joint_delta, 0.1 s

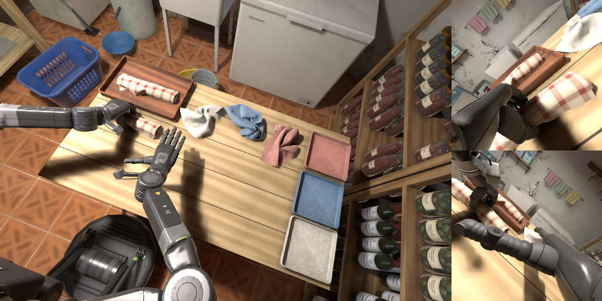R joints 104 62 -123 116 28 -40 80, 512 -254 78, 25 4 -97, 95 17 26, 96, tips 123 4 34, 27 143 97, 4 156 99, -18 145 98, -39 126 82. L joints 84 9 -103 69 43 -55 76, 628 -18 26, 14 0 -99, -99 10 -14, 41, tips 17 -15 125, 21 -71 126, 4 -71 126, -12 -70 122, -27 -67 109. Torso joints 331. Base. Camera 290 -490 858, 39 4 -92, 33 -94 9

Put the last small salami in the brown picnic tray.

R500501500502499499500500t500500500i500500500m500501499r501499501l500501499 L522509515521518478487485t501466491i500517496m500510497r500505499l500502500 B500500500
